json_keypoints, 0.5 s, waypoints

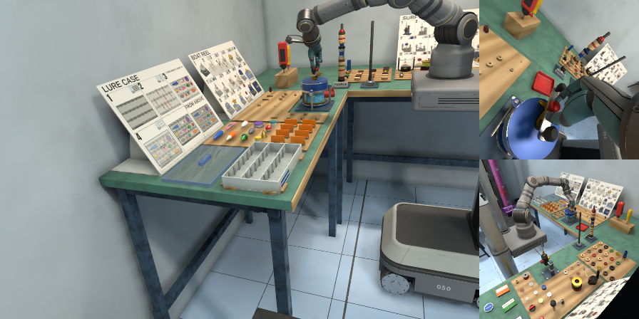R 534 28 953, 0 0 -100, -20 -98 0, 14, tips 12 21 105, 13 58 105, 5 37 60. Base. Camera 232 1420 1223, 41 -81 -42, -91 -40 -11
{"arm": {"points": [533.5, 27.1, 1073.2, 537.4, 44.3, 953.2, 530.6, 10.7, 953.1], "thumb": [12.4, 20.5, 104.6], "index": [12.6, 58.3, 105.4], "middle": [5.5, 36.6, 60.4]}, "base": [0.0, 0.0, 0.000]}

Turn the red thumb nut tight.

{"arm": {"points": [533.7, 26.5, 1074.0, 519.3, 37.0, 954.1, 547.3, 17.1, 953.9], "thumb": [12.5, 20.3, 104.6], "index": [12.6, 58.1, 105.2], "middle": [5.5, 36.2, 62.0]}, "base": [0.1, 0.0, 0.000]}
